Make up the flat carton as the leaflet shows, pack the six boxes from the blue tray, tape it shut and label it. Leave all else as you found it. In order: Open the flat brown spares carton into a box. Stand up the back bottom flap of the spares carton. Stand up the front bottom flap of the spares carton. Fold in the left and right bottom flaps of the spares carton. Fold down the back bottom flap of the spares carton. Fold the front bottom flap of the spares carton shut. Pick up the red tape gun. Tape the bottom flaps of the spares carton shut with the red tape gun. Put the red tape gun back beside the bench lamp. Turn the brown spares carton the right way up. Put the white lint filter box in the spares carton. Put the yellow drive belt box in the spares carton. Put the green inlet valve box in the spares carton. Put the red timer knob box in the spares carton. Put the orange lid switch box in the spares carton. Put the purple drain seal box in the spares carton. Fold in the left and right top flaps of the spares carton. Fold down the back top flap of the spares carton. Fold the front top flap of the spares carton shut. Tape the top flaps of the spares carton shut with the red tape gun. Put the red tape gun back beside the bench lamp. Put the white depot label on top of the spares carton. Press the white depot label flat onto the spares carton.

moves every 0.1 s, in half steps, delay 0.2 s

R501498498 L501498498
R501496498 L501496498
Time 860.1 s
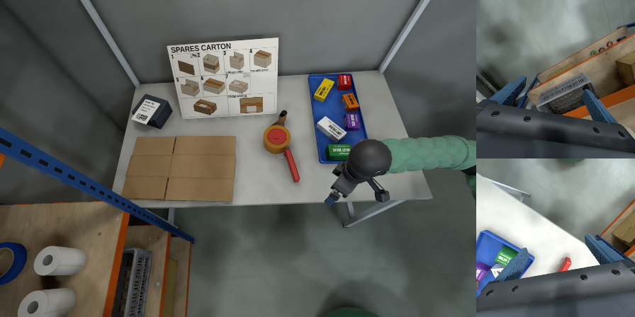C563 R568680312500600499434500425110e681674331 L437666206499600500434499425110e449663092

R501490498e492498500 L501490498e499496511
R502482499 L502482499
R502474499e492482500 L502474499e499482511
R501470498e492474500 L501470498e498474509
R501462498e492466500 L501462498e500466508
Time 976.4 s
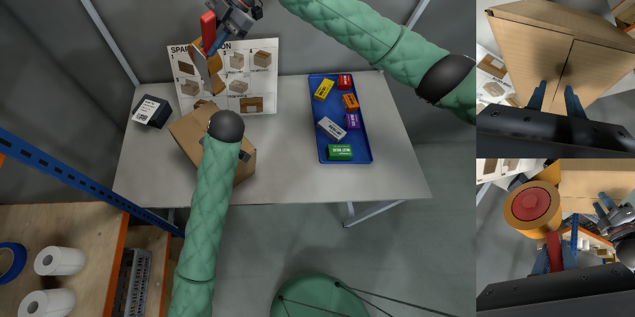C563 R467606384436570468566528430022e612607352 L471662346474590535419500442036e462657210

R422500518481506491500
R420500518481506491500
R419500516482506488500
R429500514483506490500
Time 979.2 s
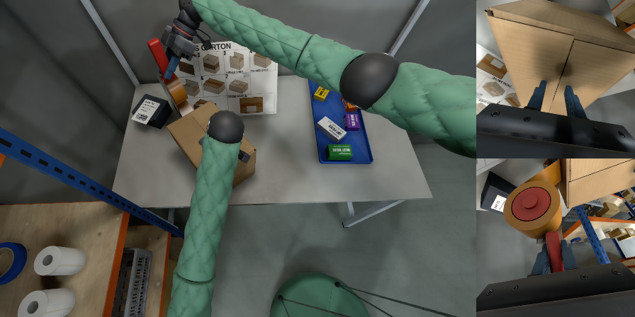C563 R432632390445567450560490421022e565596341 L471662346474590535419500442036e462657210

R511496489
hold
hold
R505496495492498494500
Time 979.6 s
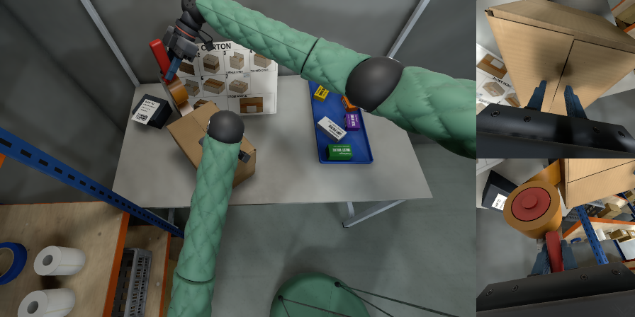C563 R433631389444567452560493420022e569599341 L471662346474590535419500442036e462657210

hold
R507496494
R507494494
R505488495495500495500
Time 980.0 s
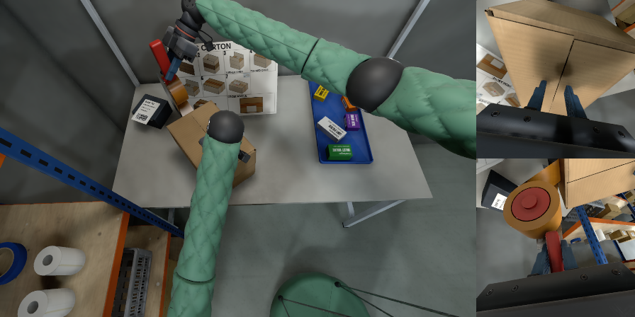C563 R433631388444567452561493421022e569599341 L471662346474590535419500442036e462657210

R505478495495500497500
R505472496
R505468496
R503464495
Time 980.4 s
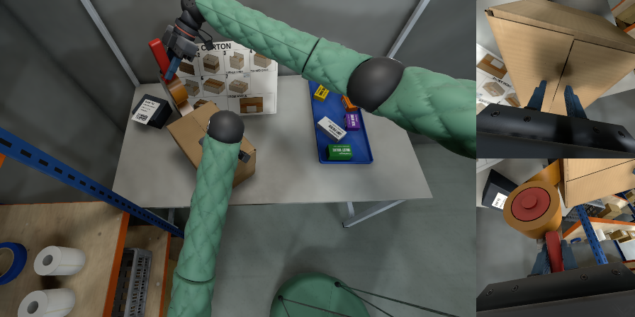C563 R433630388444567452560494420022e570599342 L471662346474590535419500442036e462657210

R503462495
R507464494497498497500
R508464492498498499500
R509466489498500501500e489480505
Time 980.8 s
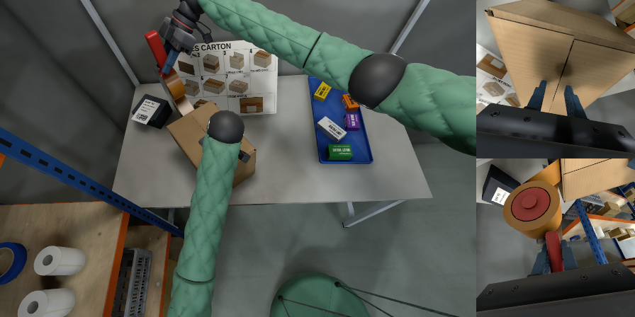C563 R433624388444567452560494420022e570597343 L471662346474590535419500442036e462657210

R511470487498500501500
R513476486499500498500
R511482489500500500500
R510488491502498501500
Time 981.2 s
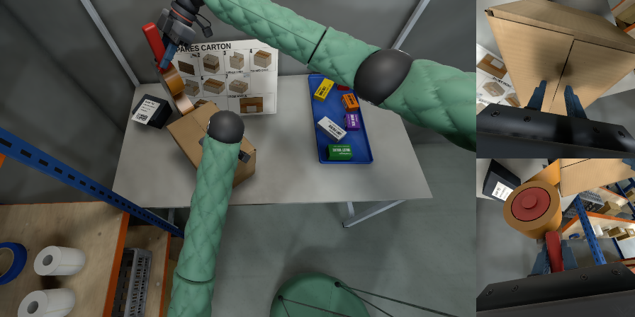C563 R434617386443567453561496421022e574597345 L471662346474590535419500442036e462657210

R507490490503498503500
R507490490505500505500
R511490487508500506500
R519492480508500506500
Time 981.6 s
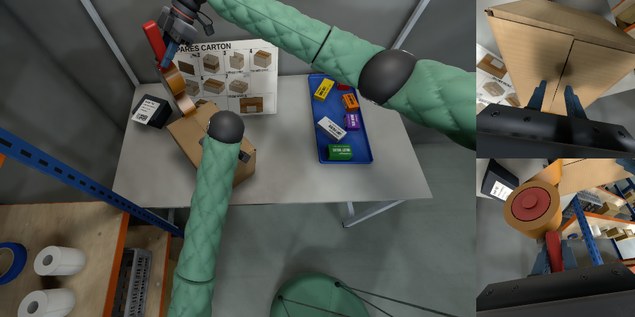C563 R436615384443568453561497421022e576598345 L471662346474590535419500442036e462657210

R525494472506500507500
R530492465506500507500
R530492460508500506500
R527494461508500506500
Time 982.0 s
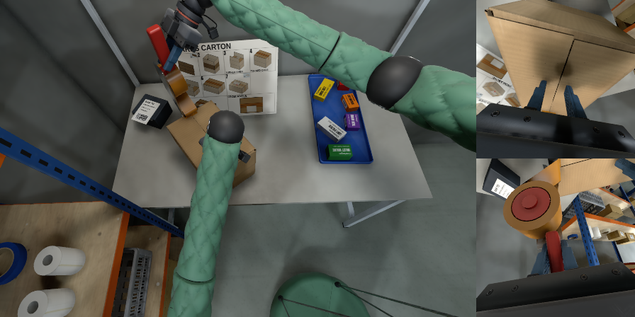C563 R440614379439567458561505421022e586605346 L471662346474590535419500442036e462657210

R524496466505500505500
R518496474503498503500
R514496484503498503500
hold
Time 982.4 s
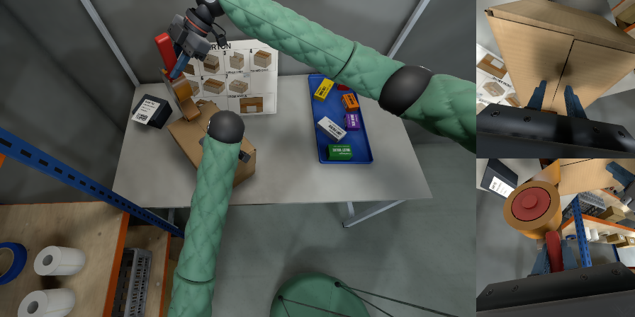C563 R445614373437567461560510421022e593610346 L471662346474590535419500442036e462657210

hold
hold
R499498498
R501500496e492494500
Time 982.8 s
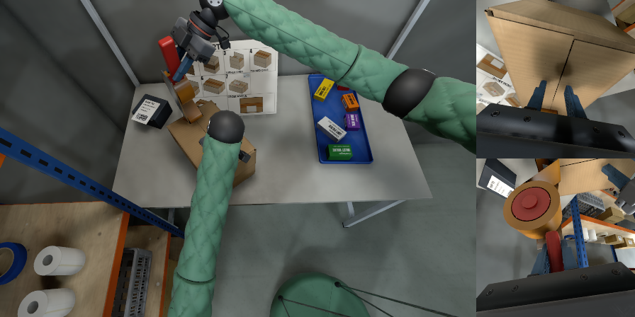C563 R447614371437567461561512421022e595611345 L471662346474590535419500442036e462657210

R506500490
R514500484502500501500
R522500473503500503500
R526498466503500503500
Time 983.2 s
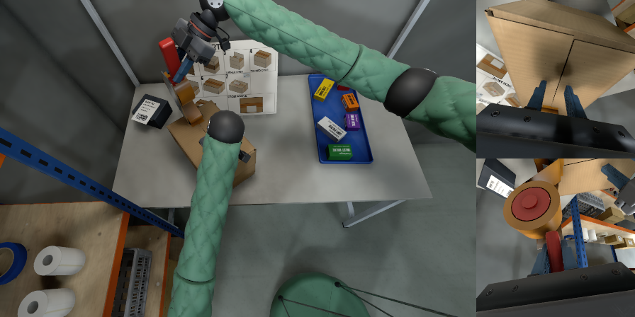C563 R447614370436567461561513422022e596611346 L471662346474590535419500442036e462656210

R529498461505500503500
R527498457
R527498461502500501500
R524498466503500503500
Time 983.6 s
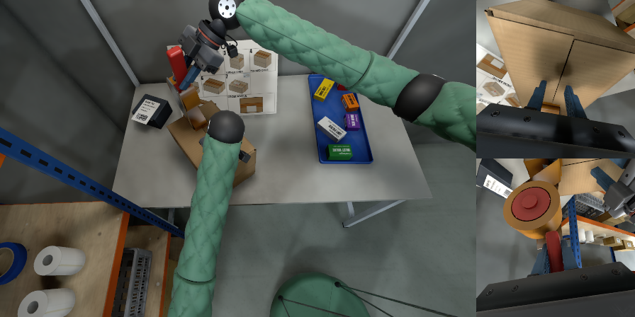C563 R453614362435566464560516422022e603615345 L471662346474590535419500442036e462656210

R519498472
R513498480502500501500
R505498488
hold
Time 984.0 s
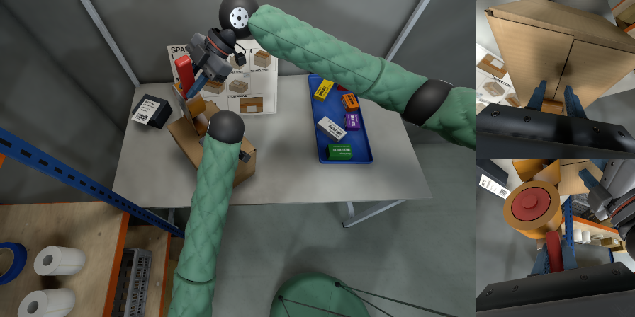C563 R457614356434566465560519422022e609619344 L471662346474590535419500442036e462656210

hold
L501508496498500499464
R501500498 L501498496
R501502498 L498482492499500496500
R501504496 L496466487502500493500
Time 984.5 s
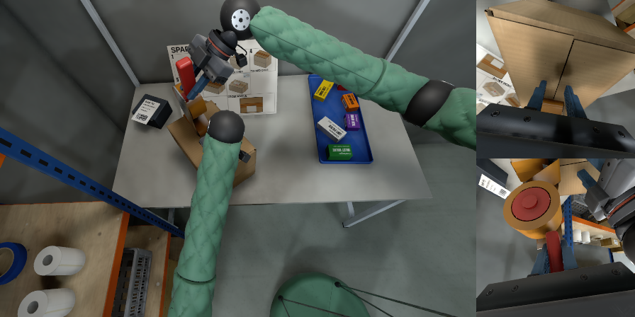C563 R458614355433566465559519422022e610619344 L471662346474590535419500442036e462656210

L491466476508500485500
L488482466512498478500
L486488458516498475500
L486490458516500475500
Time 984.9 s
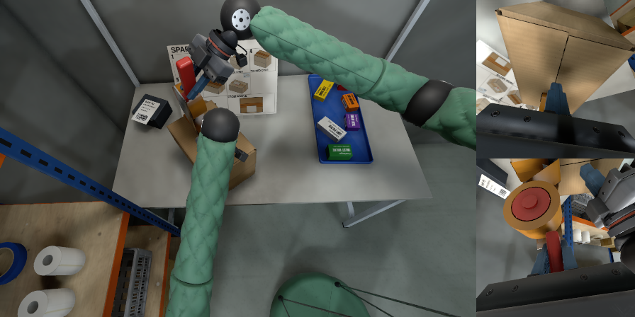C563 R458614355433566465559519422022e610619344 L470658343480591537419506442000e462657208

L486492458513500473500
L487494462513498473500
L487506468511498480500
L488518472508500485500
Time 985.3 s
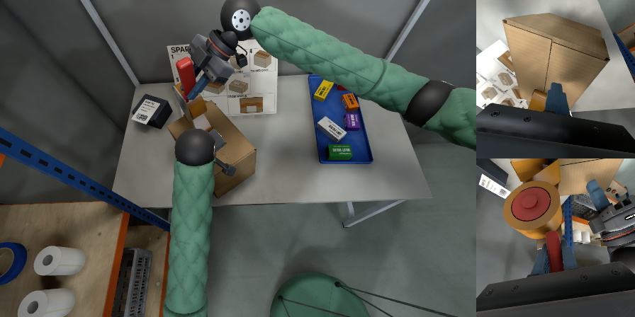C563 R458614355433566466559519422022e611619344 L467656335497588547423528443000e463662195

L488526480506500492500
L490528488
L494522493
L497514497
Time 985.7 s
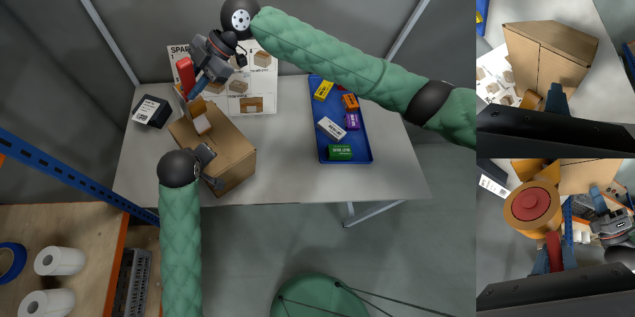C563 R458614355433566466559519422022e610619344 L464659329507585553427540445000e466665185

hold
hold
L501504498498500501500
hold
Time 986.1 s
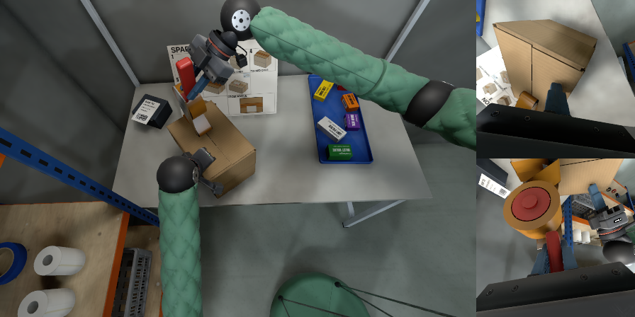C563 R458614355433566466559519422022e610620344 L463662328507584553427541445000e466665183

R503502495
R512502482505500503500 L501506498
R524500468508500506500
R541502447513500509500 L502508499
R553504429518498512500
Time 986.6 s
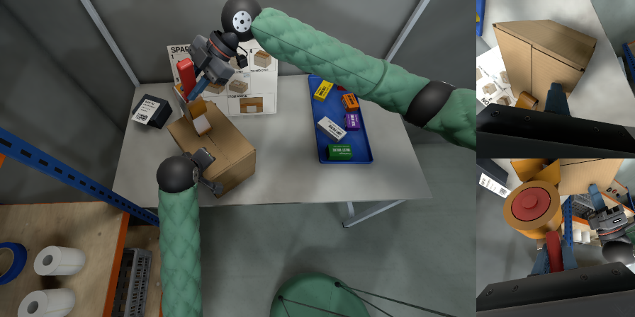C563 R458614354432566467559522422022e612620344 L463662328507584553427541445000e466665183

R558508419520498513500 L502510499
R558510419521500515500
R557512422519498515500
R556514420519498515500
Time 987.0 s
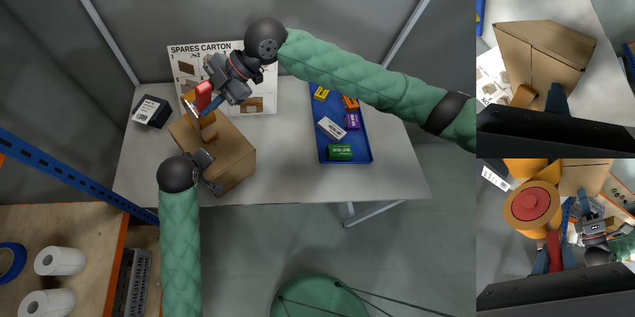C563 R468615341426563475556537426022e626627340 L463662328507584553427541445000e466665183

R556518420521498515500
R558520417521498515500
R555520422518500514500 L502510499
R552520427516500512500
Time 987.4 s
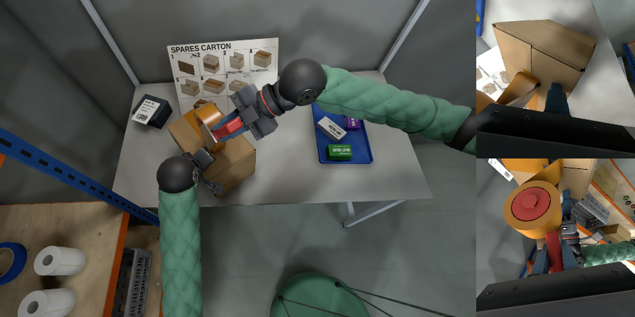C563 R481618324418556485550556434022e643635333 L463662328507584553427541445000e466665183

R548520435515498510500
R542520443513498509500
R536518450510500507500
R530514458510500506500
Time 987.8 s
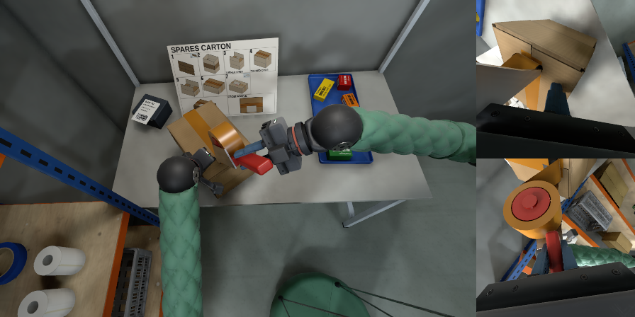C563 R493623308412547494542572445022e661643321 L463662328506584553427541445000e466665183

R522510467507498504500
R516508475505498503500
R510506483503500503500
R507506488
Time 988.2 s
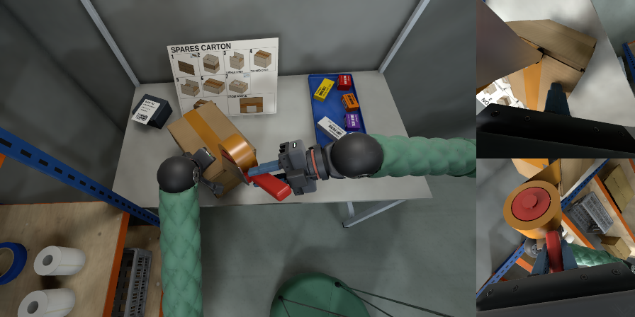C563 R500626300409542497538579451022e667645315 L463662328506584553427541445000e466665183

R506506490502500501500
R504506493505500503500
R502506493505500505500
R502508493505500505500
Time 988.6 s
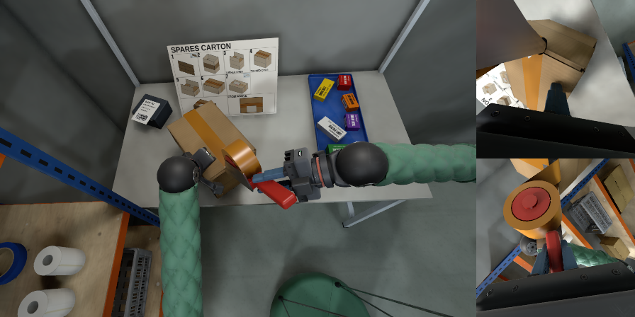C563 R501627298409541497537579452022e669646313 L463662328507584553427541445000e466665183

R501516496
R498524499
R494534500e501510489
R493546504
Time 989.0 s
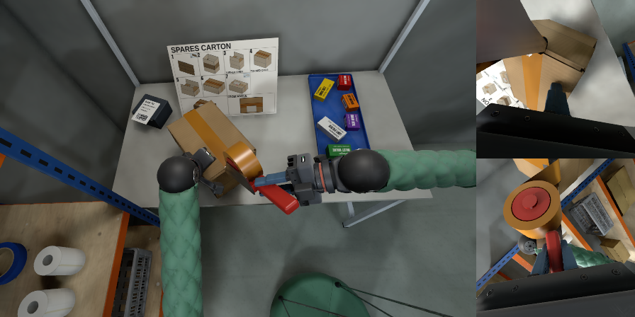C563 R502629297408539499535582455022e672647310 L463662328506584553427541445000e466665183

R490556507
R487558514
R487558514
R489554511
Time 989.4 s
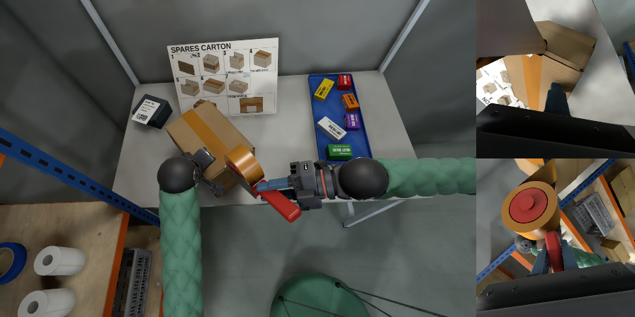C563 R503635295406534498532585457025e675649307 L463662329506584554427540445000e466665184

R492546508
R494540508
R493530506
R493522506
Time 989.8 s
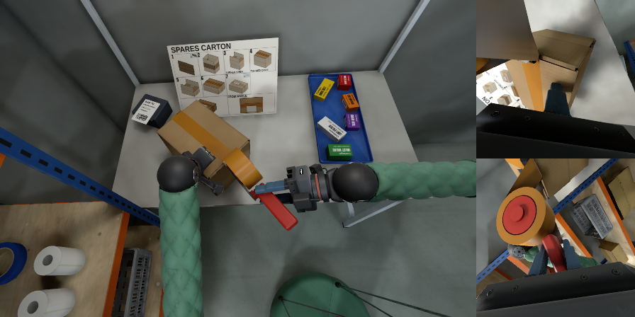C563 R502641296406535499532585458030e677649305 L462662329506584554427541445000e466665184

R495518505
hold
hold
hold
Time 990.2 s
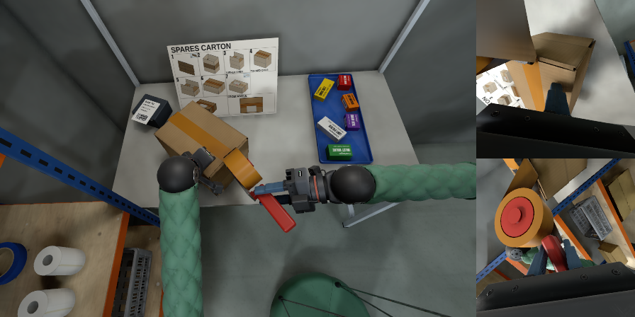C563 R502643296406534499532585459032e677650304 L463662329506584554427541445000e466665183

R496510509
R497504511491502490500
R498498515492500492500
R499492519495500495500
R499488519497498497500
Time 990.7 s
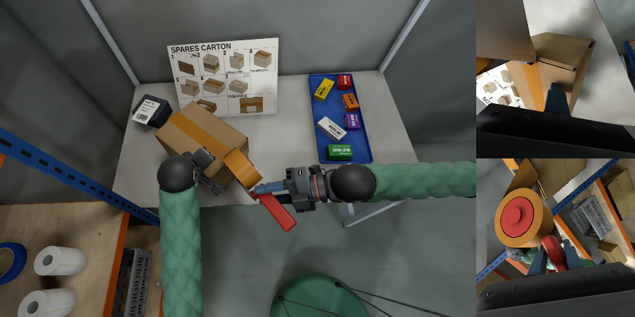C563 R502643296406535498533585458032e677649306 L463662329506584554427541445000e466665183

R499486517497498497500
R498484515497498497500
R499484513498498499500
R501484510498498499500
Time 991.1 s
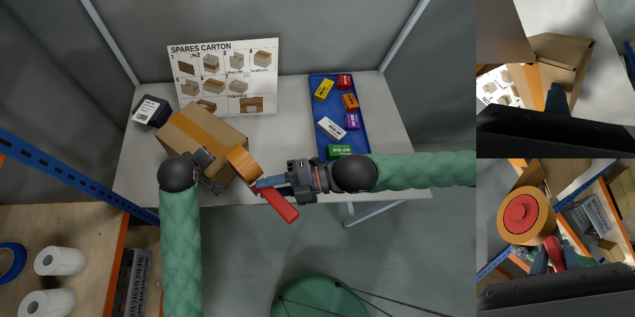C563 R503639300406534496532586460028e678644311 L463662329506584554427541445000e466665183

R503480510498496499500
R503478510500496500500e498476530
R503478510500496500500
R500476508501496502500
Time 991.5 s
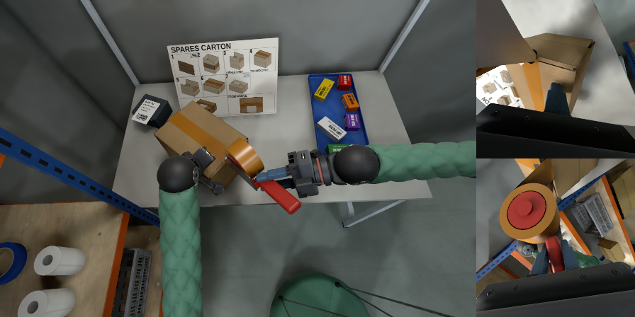C563 R503635302405532494532587461023e679640316 L463662329506584554427541445000e466665183

R500478506501496504500
R501482504
R502486501503498503500
hold
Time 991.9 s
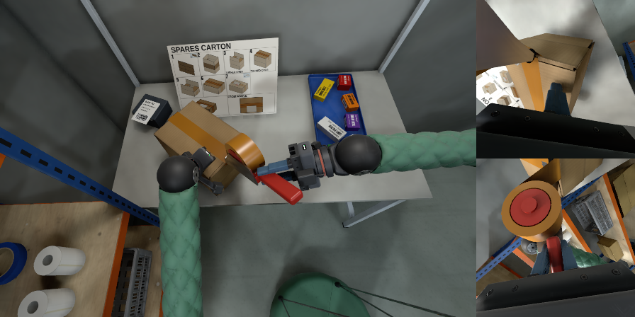C563 R503631305406531491533587462022e679635321 L463662329506584554427540445000e466665183

hold
hold
R502496499502498501500
R504496499501494502500
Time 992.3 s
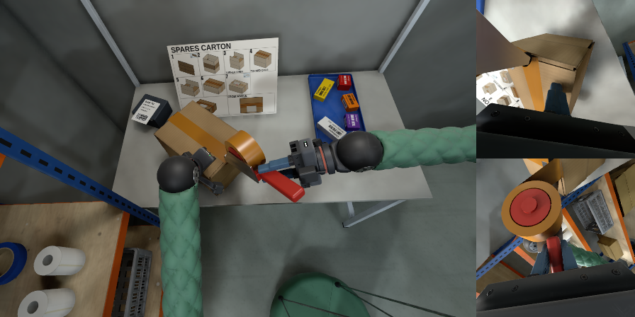C563 R504630305405531490532587463022e680633322 L463662329506584554427540445000e466665183

R506496500500490500500
R511496501499488498500
R513494503498486499500
R513496503498486499500e505438546
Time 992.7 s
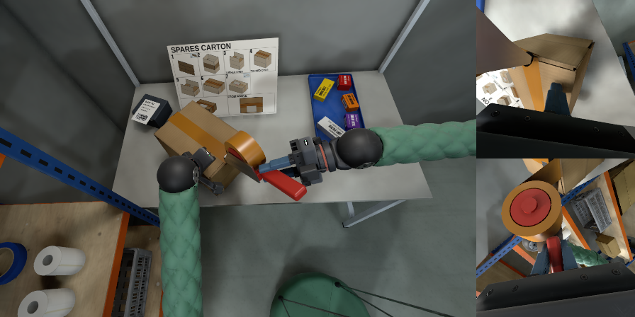C563 R505630306406531486534587464022e681628326 L463662329506584554427540445000e466665183

R511496503498486499500
R509498504498488499500
R505506505499494496500
R500514500499498496500
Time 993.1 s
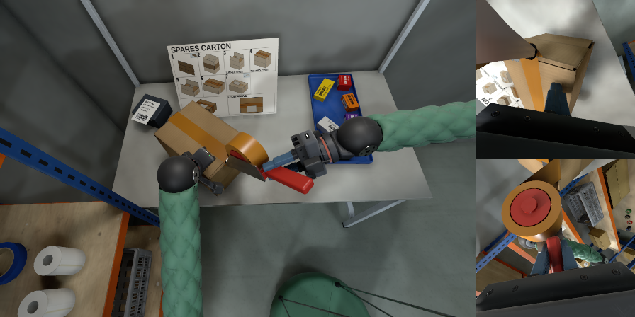C563 R507630307409532474540585465022e683615336 L463662329506584554427540445000e466666183

R495514497498498499500
R495508497
R496504499
R494500500
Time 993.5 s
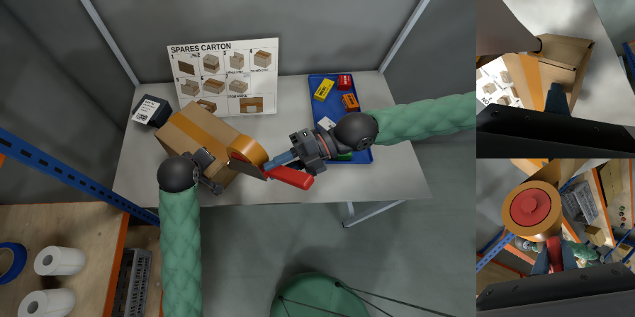C563 R508633308411535471544582464022e682611339 L463662329506584554427540445000e466666183

R494496500
R494496500
R492496502
R492496502
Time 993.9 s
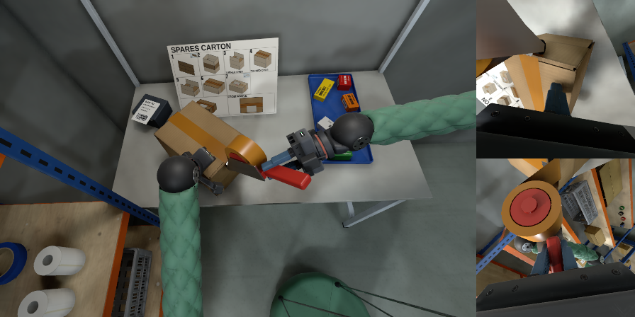C563 R507634308411535470544582464022e681611339 L463662329506584554427540445000e466666183

hold
hold
hold
R496498499
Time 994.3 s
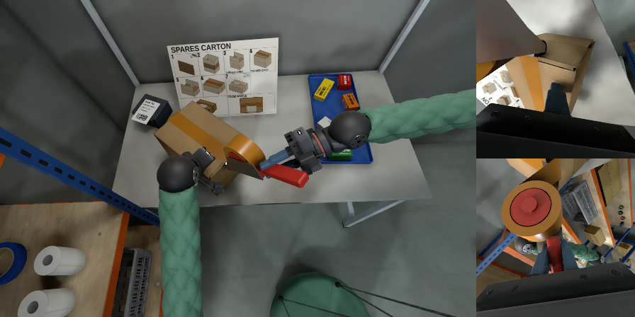C563 R506634309411535470545581463022e680611340 L463662329506584554427540445000e466666183

R496500499
R496508501
R496516501
R498522499
R498524499
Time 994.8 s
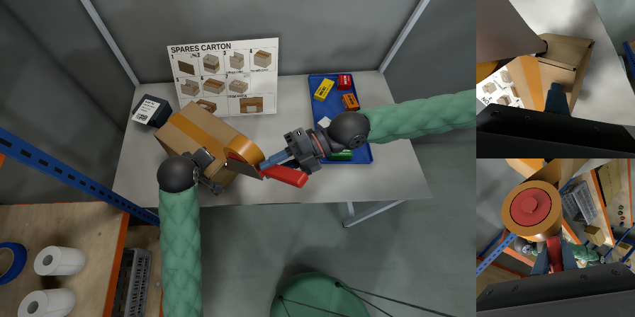C563 R506636309411535470545581463022e680612339 L463662329506584554427540445000e466666183

R498526499
R498526499
R497522497
R495516497
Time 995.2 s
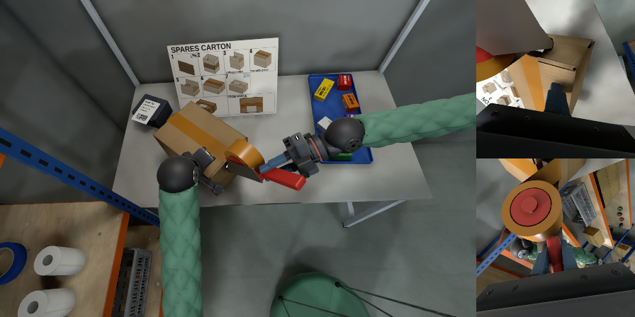C563 R506642310411535470545581463022e680613339 L463662329506584554427540445000e466666183

R495510497
R498504499
R498500499
hold
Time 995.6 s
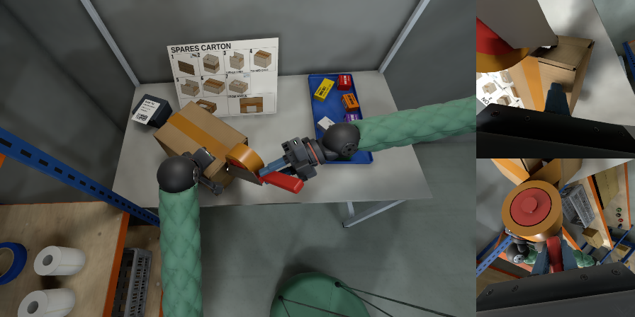C563 R505647310411535470545581463022e679615338 L463662329506584554427540445000e466666183

hold
hold
R490488501500500500500 L505512496
R483482507496500495500 L505514496
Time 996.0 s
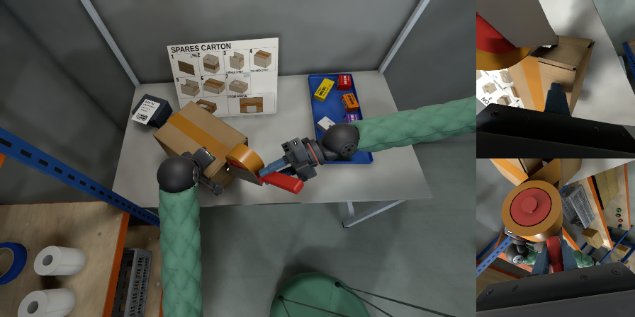C563 R506647310411535470545581463022e680615338 L463662329506584554427540445000e466666183

R475476513491500490500
R469474517488500487500 L503516495
R468470519487500485500 L505516495
R469470521487500483500 L505518495
